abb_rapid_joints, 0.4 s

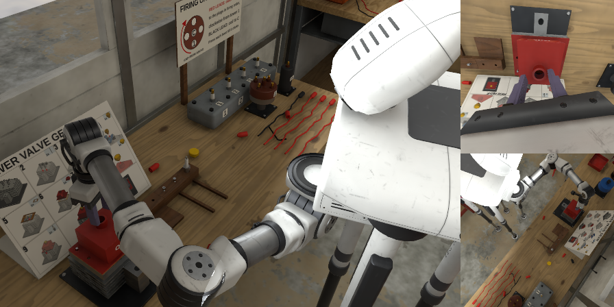R joints -68 103 76 103 74 100 142, 702 120 209, 0 0 -100, 0 100 0, 42. Torso joints 643. Base. Camera 256 667 957, 20 -74 -64, -95 -30 5
MoveAbsJ [-67.9,102.8,76.5,103.0,74.1,100.0,141.9], vmax, fine, tool0;
g_MoveTo 41.6;
Set_torso [643.2];
Set_base [0.0,0.0,0.0];

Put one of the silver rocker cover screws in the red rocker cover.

MoveAbsJ [-63.2,105.7,77.7,107.3,71.1,96.6,115.0], vmax, fine, tool0;
g_MoveTo 25.6;
Set_base [-0.1,-0.2,0.0];
